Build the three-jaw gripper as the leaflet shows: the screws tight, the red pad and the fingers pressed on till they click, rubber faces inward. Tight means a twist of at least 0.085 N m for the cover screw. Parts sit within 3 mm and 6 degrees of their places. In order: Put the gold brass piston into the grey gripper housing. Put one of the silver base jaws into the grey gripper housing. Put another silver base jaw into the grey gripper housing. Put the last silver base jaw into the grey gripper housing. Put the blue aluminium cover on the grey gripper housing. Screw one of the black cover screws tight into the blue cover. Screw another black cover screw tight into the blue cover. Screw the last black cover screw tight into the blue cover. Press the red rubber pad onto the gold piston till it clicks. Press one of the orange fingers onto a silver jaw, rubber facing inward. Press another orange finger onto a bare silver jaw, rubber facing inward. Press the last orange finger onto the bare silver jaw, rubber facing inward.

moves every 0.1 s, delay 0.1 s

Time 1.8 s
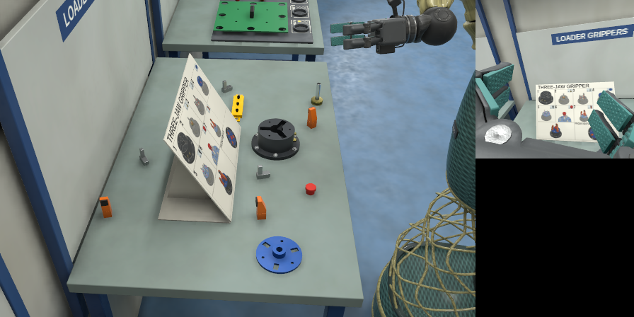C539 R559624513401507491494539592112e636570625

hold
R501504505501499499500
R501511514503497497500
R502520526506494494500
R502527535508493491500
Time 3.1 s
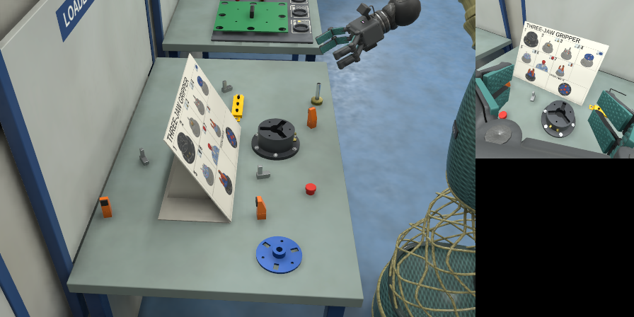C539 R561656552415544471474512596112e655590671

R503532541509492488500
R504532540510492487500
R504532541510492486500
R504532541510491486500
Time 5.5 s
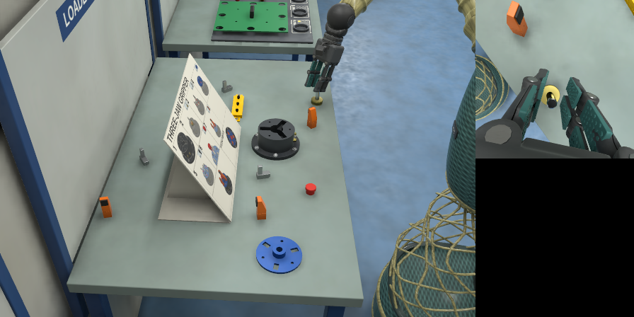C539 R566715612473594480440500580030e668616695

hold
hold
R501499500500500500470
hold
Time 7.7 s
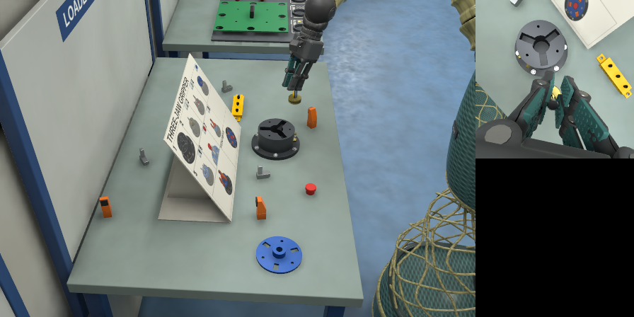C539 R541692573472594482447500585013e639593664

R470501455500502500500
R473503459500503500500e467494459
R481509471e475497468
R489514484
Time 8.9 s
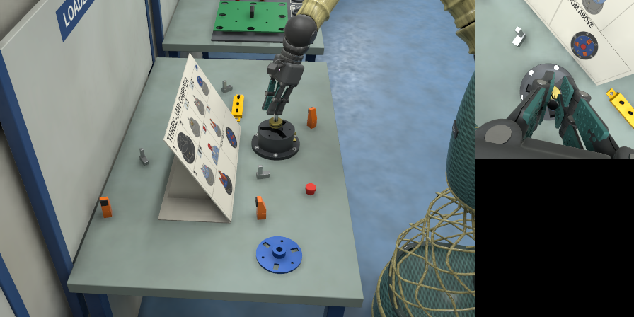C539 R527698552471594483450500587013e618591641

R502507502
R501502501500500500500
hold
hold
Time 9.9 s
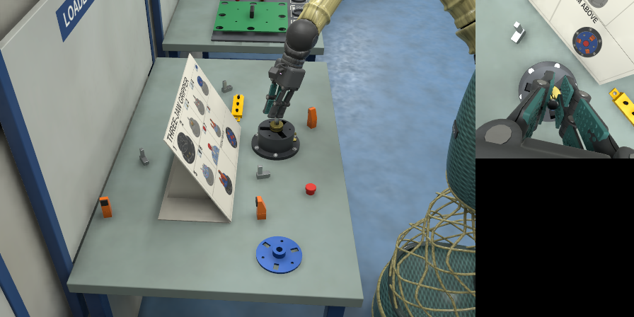C539 R528701552471594483450500587013e617592641

R501502500
R501503500
R500504500
R500504500
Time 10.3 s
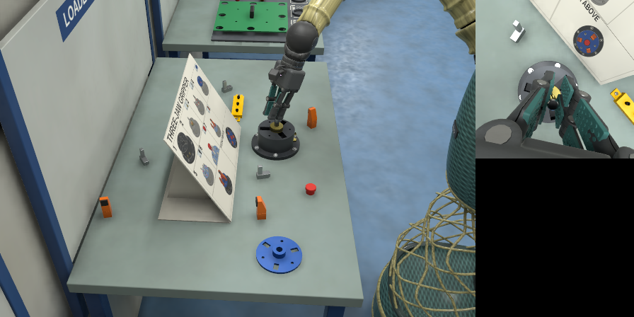C539 R528703552471594483450500587013e617592641

R500505500
R500505499
R500505499
R501504500
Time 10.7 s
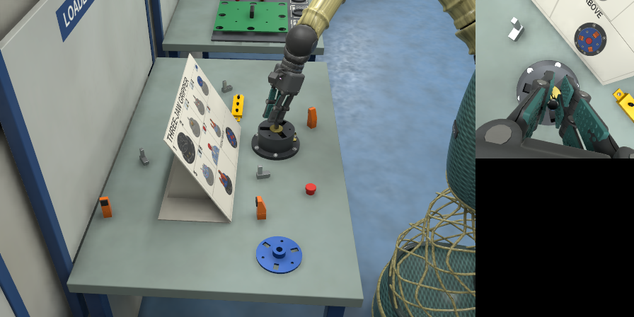C539 R528705552471594483450500587013e616593640

R501504500
R500505500
R500505500
R500505500
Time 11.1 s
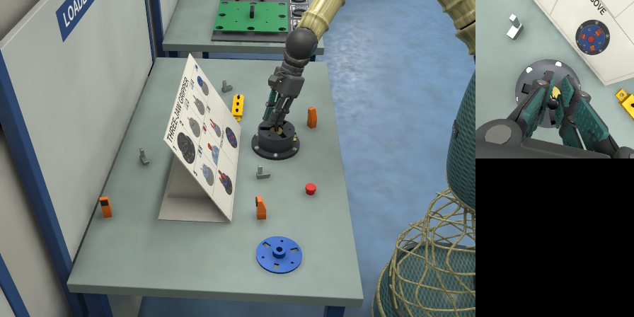C539 R528708552471594483450500587013e615593640

R501504500
R501504499
R500504499
R500504500
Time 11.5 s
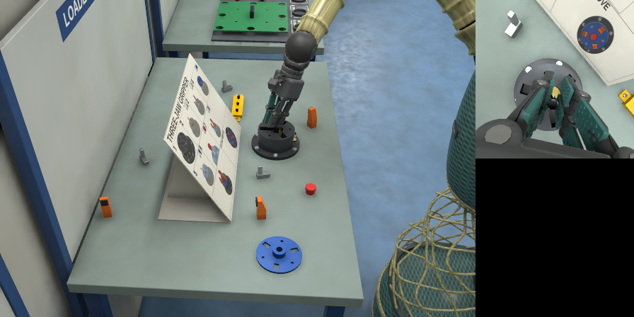C539 R528710552471594483450500587013e614594639

R500503500
hold
hold
R501500500
R500500500500500500515
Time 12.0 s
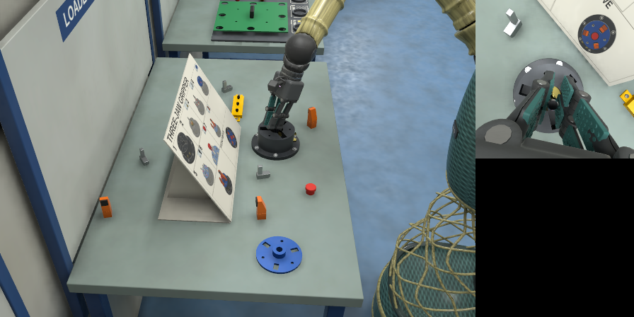C539 R528711552471594483450500587013e613594639

R500500500500500500510
hold
hold
R500498500
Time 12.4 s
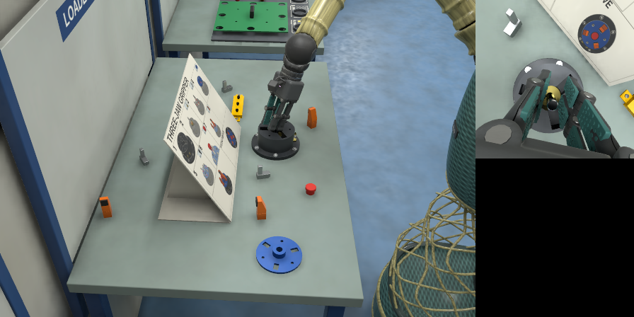C539 R528711552471594483450500587024e613594639

R500489500
R500480498500500500540
R497478490500502501540
R493481479499505503540
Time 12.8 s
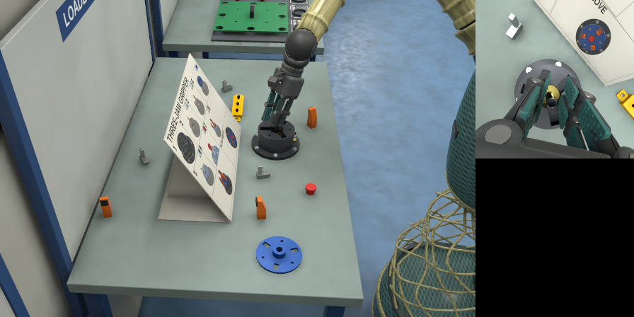C539 R528707552470594483450500587026e615593640

R487488465498508504536e495482460
R484494456498511505500
R483501451498512507500
R483507451498511507500
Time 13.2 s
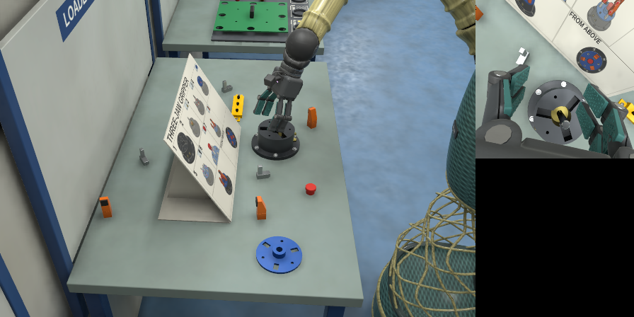C539 R523701538464592484460500592080e613586624

R484513454498511507500
R486518459498510506500e495492425
R491521472498506504500
R496521487499503503500
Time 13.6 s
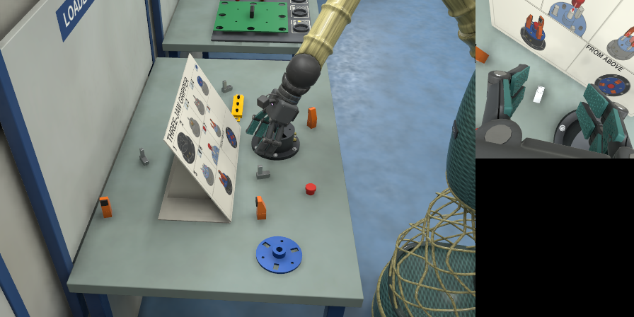C539 R516707518453588489476500597080e609581592

R499514498
hold
hold
hold
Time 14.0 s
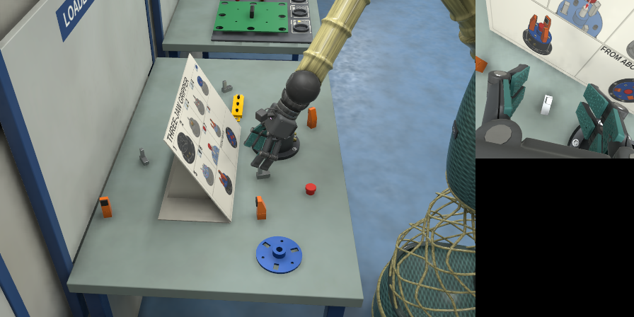C539 R515712515451586489479500598080e608582582

R501510501500499500460
R503520500500499500460
R503524500500499500460
R501521500500500500464
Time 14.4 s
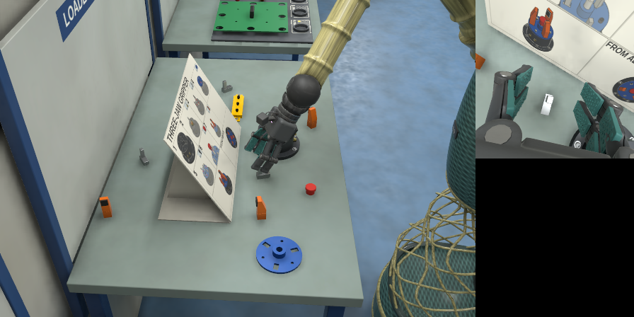C539 R516717515451586489478500598062e607583580

R500513500
hold
hold
R501499500500500500474
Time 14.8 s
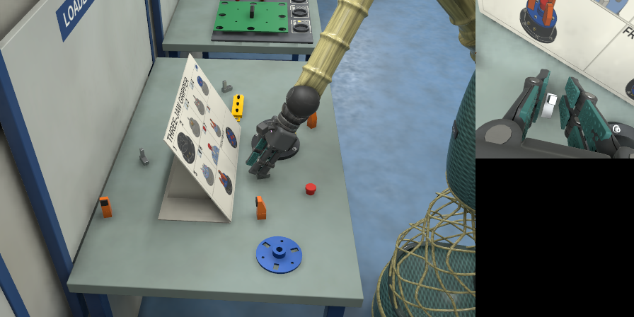C539 R516723515451587489478500598027e606585575

hold
hold
hold
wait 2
R499489500
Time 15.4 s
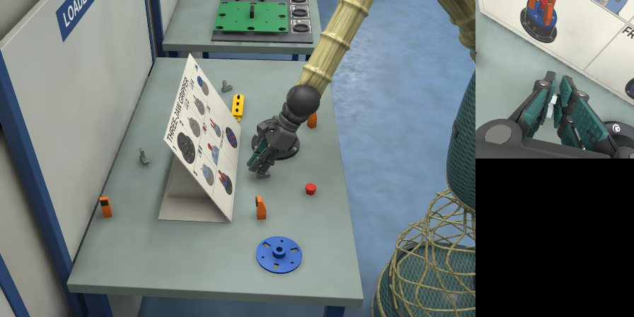C539 R516723515451587489478500598009e606584575

R499477502e507492516
R499471507e509490523
R497471512500502500500e508492528
R493474525500504500500
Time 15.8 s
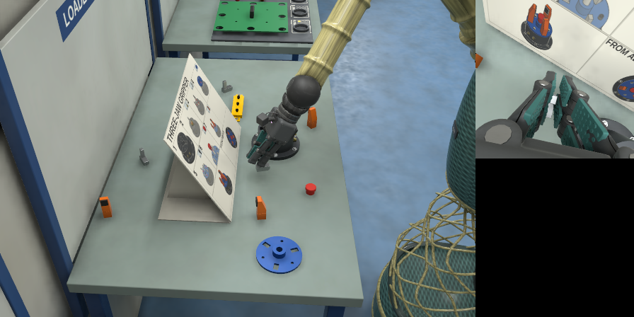C539 R515715516451586489478500598009e608582581

R490477537500505500500
R488481546500506500500
R487485551500507500500
R490489553500508500500
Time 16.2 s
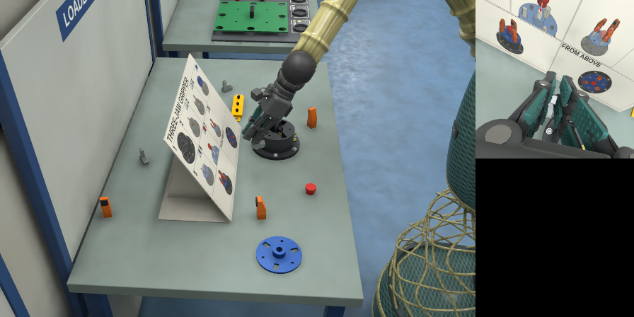C539 R511704531450586492485500599009e612580596

R496490554501508500500e514493524
R511494550501508500500
R524499543501508500500
R526502533500507500500
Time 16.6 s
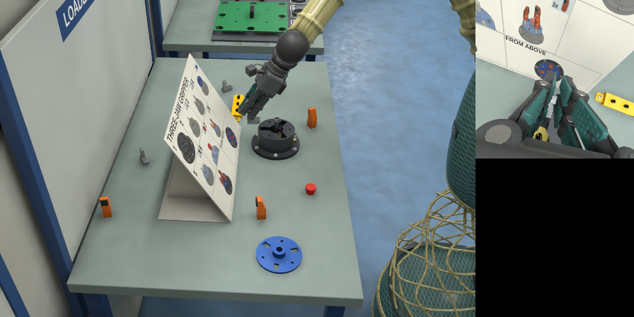C539 R510701555450586498497500600009e618577609

R521503523500505500500
R512502512
R504501503501501499500
hold
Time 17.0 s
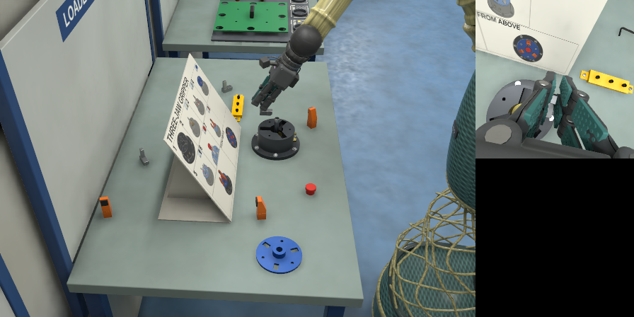C539 R519701566449586502504501600009e626571609

hold
R500500492
R500500485
R500501478
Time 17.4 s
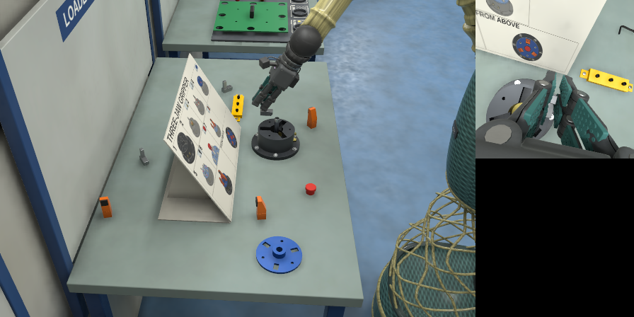C539 R519702564450586502505500600009e625572609

R500503475
R500507481e494500477
R499509489
R500506495
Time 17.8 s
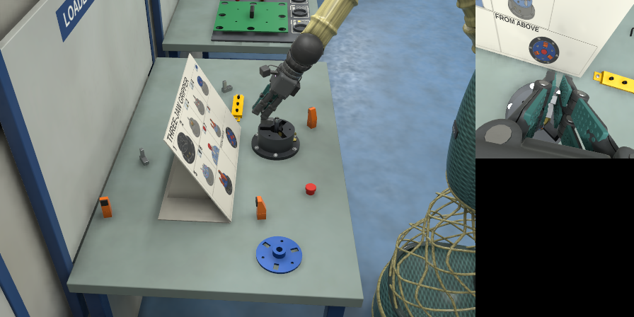C539 R519703556450586503505500600009e622571600

hold
hold
hold
hold
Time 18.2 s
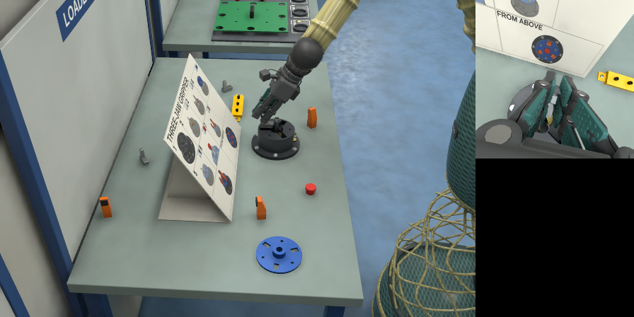C539 R519705554450586502505500600009e622572598

R500500500
R500501500
R500503500
R500504499
R501504499
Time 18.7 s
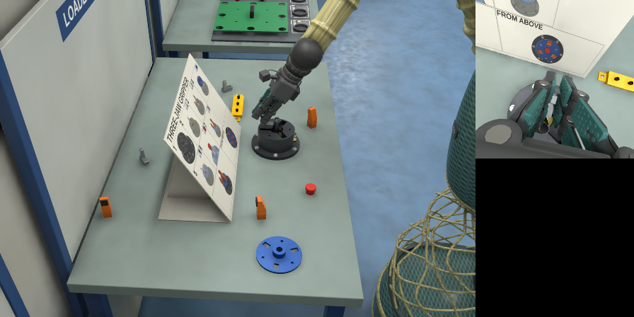C539 R519706554450586502505500600009e621572597

R501503500
R500502500
R500503500
R500504500
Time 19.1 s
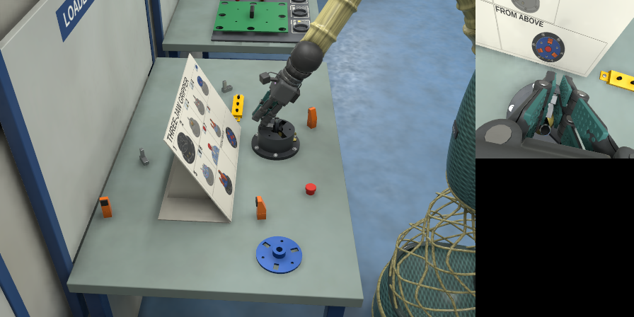C539 R519708554450586502505500600009e621572596

R500505500
R500505500
R500505500
R501505500
